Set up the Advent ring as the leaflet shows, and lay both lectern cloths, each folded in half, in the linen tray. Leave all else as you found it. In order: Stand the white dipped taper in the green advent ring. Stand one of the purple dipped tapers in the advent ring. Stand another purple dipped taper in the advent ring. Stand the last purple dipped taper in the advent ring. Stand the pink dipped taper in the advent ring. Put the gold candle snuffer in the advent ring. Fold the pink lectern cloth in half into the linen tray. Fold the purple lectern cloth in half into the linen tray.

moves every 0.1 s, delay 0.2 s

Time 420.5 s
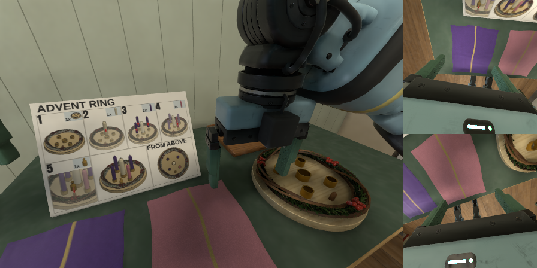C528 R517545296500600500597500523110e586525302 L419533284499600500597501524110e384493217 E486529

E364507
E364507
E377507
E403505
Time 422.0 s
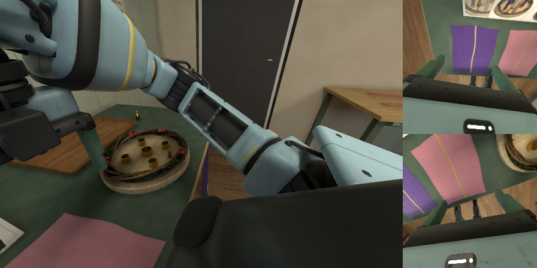C531 R453544280500600500537500593110e488524341 L406532193500600499537501593110e441492127 E431532

E571499
E596498
E618497
E638497
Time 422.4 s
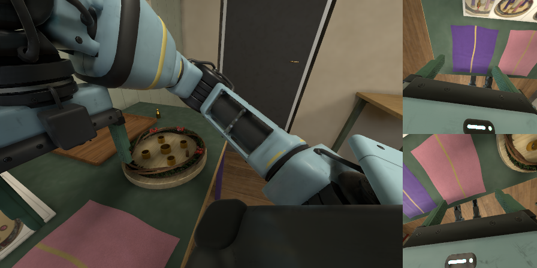C531 R462544287500600500552500586110e507524341 L402532209500600499551501586110e425492138 E441531

E654497
E665497
E673496
E676496
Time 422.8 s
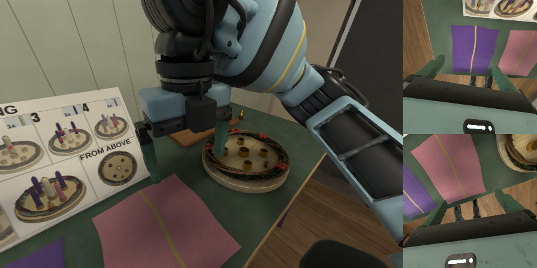C530 R501544298500600500590500544110e568525319 L408532265499600500590501544110e389492192 E473531

E674496
E666496
E654497
E638497
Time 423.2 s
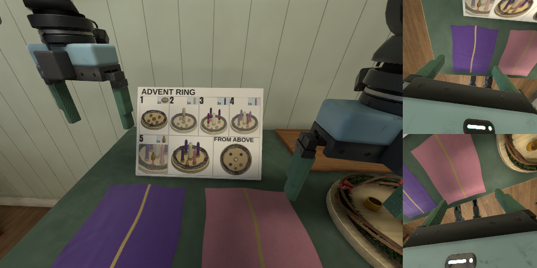C529 R551545277500600500595500469110e613525246 L461532318499600500595501470110e397493279 E517530

E619497
E597498
E571499
E544499
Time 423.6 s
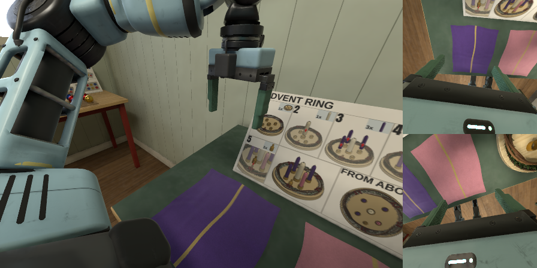C529 R571545237500600500558500419110e603525175 L523533324500600501558501419110e448493330 E554529

hold
hold
hold
hold
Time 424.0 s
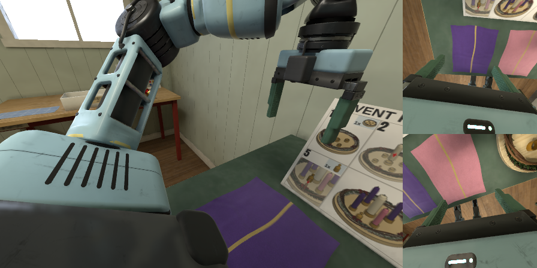C528 R571545219500600500536500407110e587525151 L547533315500600501536501407110e476493340 E568529

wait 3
E507488
E521463
E535437
E542425
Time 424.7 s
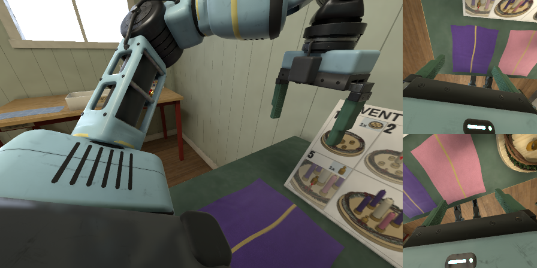C528 R571545218500600500535500406110e586526150 L548533314500600501535501406110e477493340 E569528

E535436
hold
hold
hold
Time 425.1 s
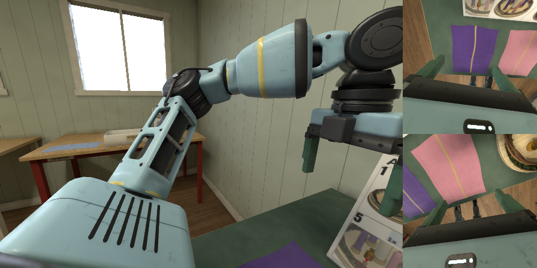C512 R569552207500600500520500402110e573532137 L561540305500600501520501402110e495500342 E578512

hold
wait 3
E495504
E476515
E447533
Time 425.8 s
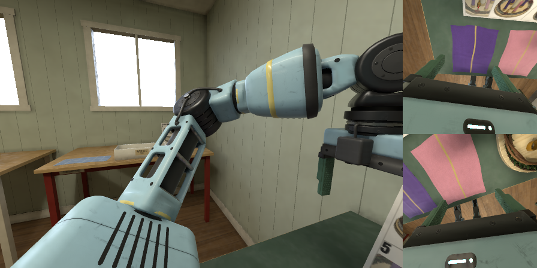C508 R569554205500600500517500401110e571534135 L563541304500600501517501402110e499502342 E580509

E415553
E385571
E364584
E351592
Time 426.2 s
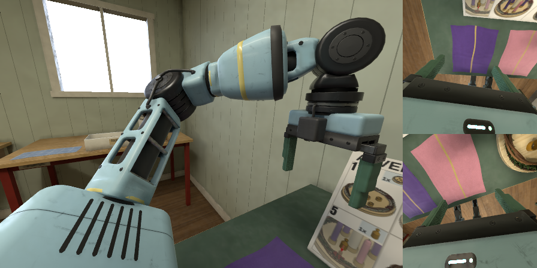C515 R571551218500600500535500406110e586531150 L548538314500600501535501406110e477499340 E569515

E350592
E360586
E380574
E409556
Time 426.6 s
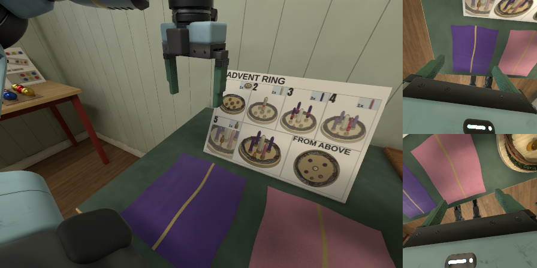C537 R563542262500600500583500444110e614522215 L488529327499600500583501444110e415490307 E534537

E443535
hold
hold
hold
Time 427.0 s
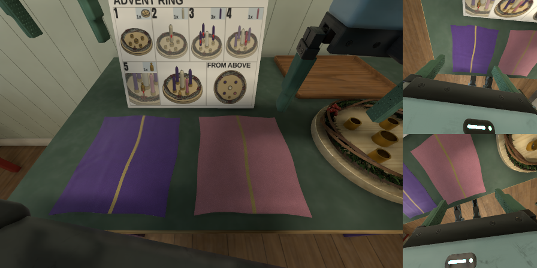C553 R542536289500600500599500485110e608516269 L446523315499600500599501485110e389484266 E508553

hold
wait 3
E490494
E468483
E438467
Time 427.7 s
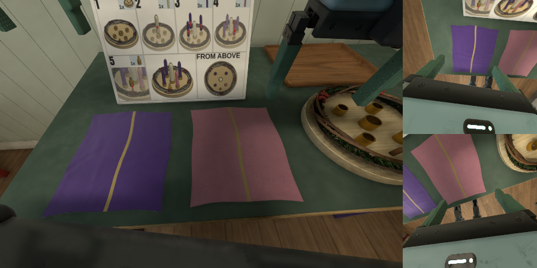C554 R539535291500600500599500489110e607516273 L443523313499600500599501489110e388483262 E506554

E407450
E380436
E360425
E348419
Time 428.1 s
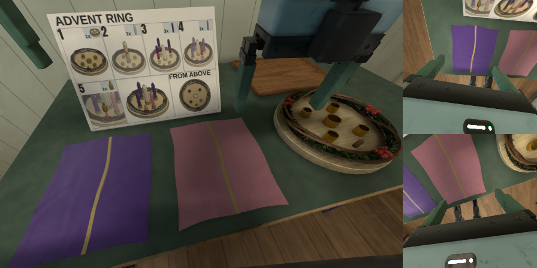C547 R525538296500600500599500511110e595518294 L426525297499600500599501511110e384486235 E493548

E344417
E349419
E363426
E386438
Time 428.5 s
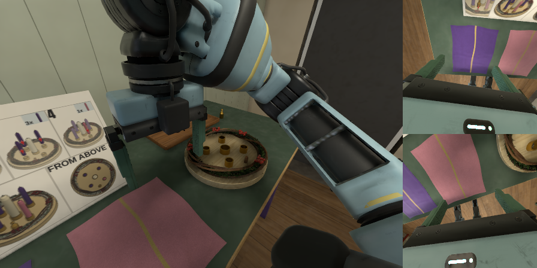C528 R480545295500600500573500569110e537526335 L401533236500600500573501569110e404493161 E456528

E414454
E447472
hold
hold
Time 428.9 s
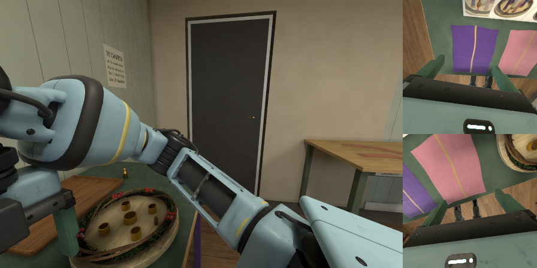C511 R448553274500600500527500596110e476533338 L410540182500600499526501596110e452500120 E425511

hold
hold
hold
hold
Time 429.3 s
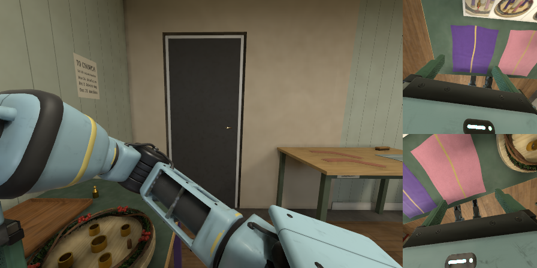C508 R443554269500600500518500598110e465534335 L415541174500600499517501598110e462501116 E420509

E501500
E511501
E534503
E564505
E595507
E622508
E641510
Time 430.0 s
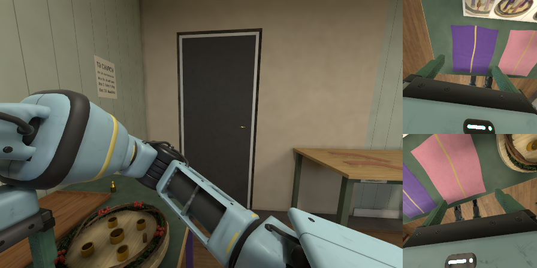C509 R449553276500600500530500595110e479534339 L409541185500600499529501596110e449501122 E427509

E652511
E653511
E643510
E625509
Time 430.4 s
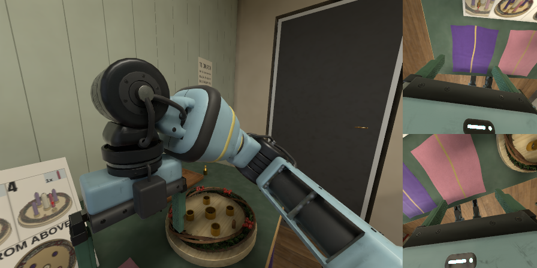C511 R485552295500600500577500564110e544533332 L402540242499600500577501564110e400500167 E460512

E598507
E565504
hold
hold
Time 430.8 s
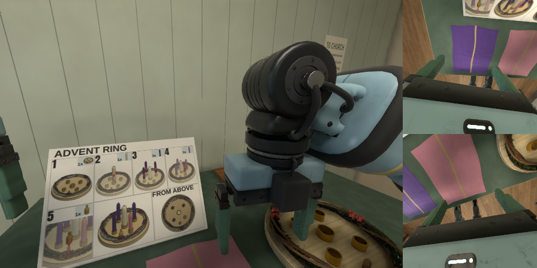C514 R525551293500600500599500511110e595532290 L426539293499600500599501512110e384499231 E493514

hold
hold
hold
hold
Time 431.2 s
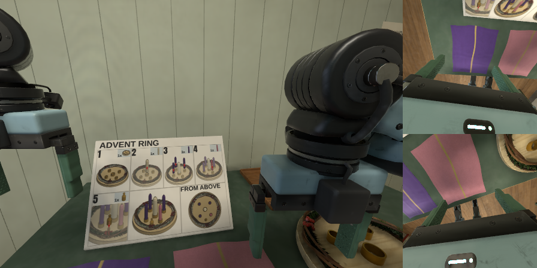C514 R533551289500600500600500499110e602531279 L435539301499600500600501500110e386499245 E500514

hold
B497500500
B489500500
B478500500
B466500500
B455500500
B447500501
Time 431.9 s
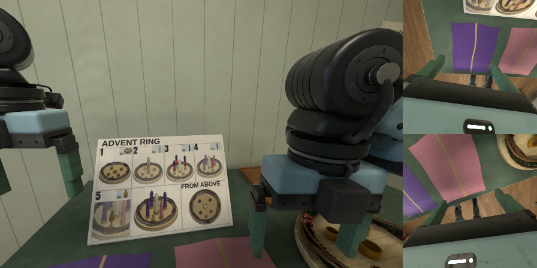C514 R533551289500600500600500499110e602531278 L435539301499600500600501500110e386499244 E500514

B441500501
B438500500
B437500500
B437500500
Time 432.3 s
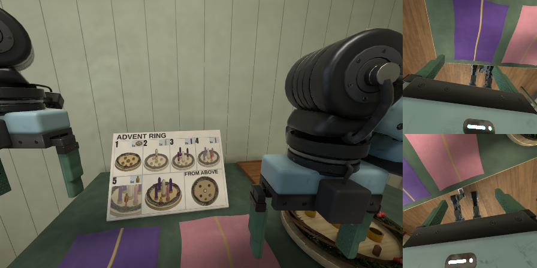C514 R533551289500600500600500499110e602531278 L435539301499600500600501500110e386499244 E500514

B440500501
B444500501
B452500500
B461500500
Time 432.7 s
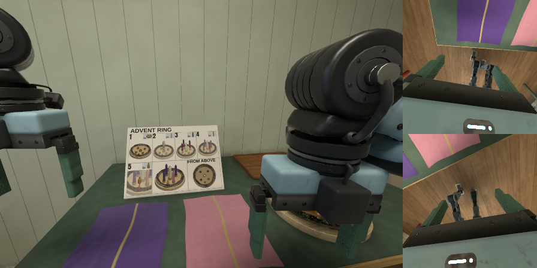C514 R533551289500600500600500499110e602532279 L435539301499600500600501500110e386499245 E500514

B471500500
B483500500
B494500501
B498500508
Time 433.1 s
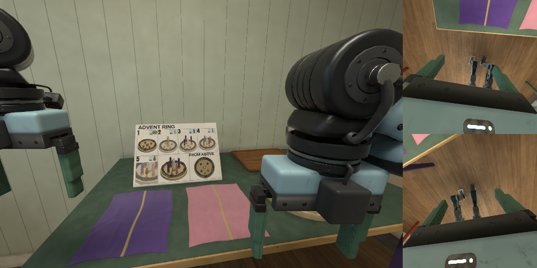C514 R533551289500600501600500499110e602532279 L435539302499600500600501500110e386499245 E500514

B495500520
B490500534
B486499546
B483499556
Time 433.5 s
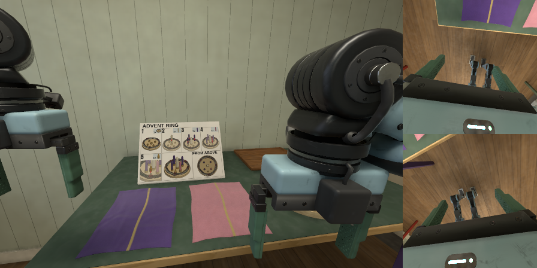C514 R533551289500600500600500499110e602531278 L435539301499600500600501500110e385499244 E500514

B481499563
B480499569
B479499573
B478499574
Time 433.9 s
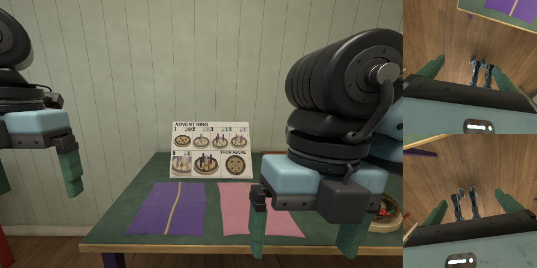C514 R533551289500600500600500499110e602531279 L435539301499600500600501500110e385499244 E500514

B479498571
B481498567
B483499561
B485500551
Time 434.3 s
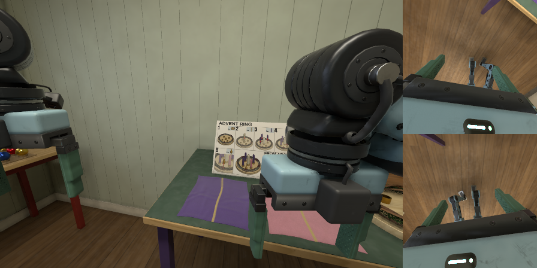C514 R533551289501600500600499499110e602531279 L435539301500600500600500500110e386499245 E500514

B488500540
B492499528
B496499515
B499500505
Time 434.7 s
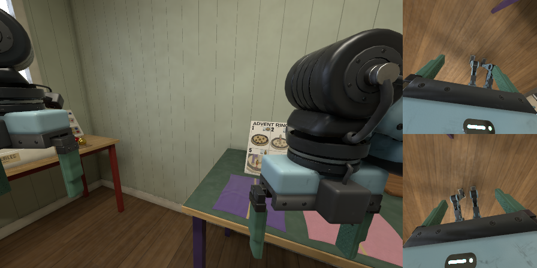C514 R533551289501600500600499499110e602532279 L435539301500600500600500500110e386499245 E500514

B501501503
B501500507
B500500512
B499500517
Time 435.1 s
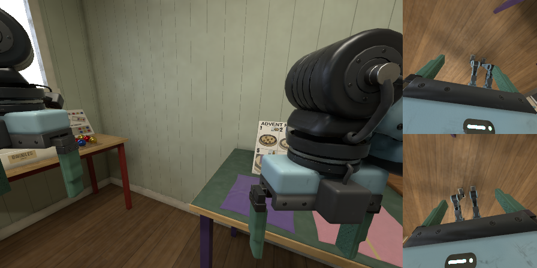C514 R533551289500600500600500499110e602531279 L435539301499600500600501500110e385499245 E500514

B499500521
B500500525
B500500529
B500500533
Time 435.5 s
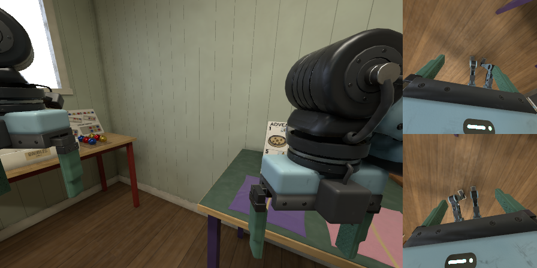C514 R533551289500600500600500499110e602531279 L435539301499600500600501500110e386499245 E500514

B500500537
B500500541
B500500544
B500500548
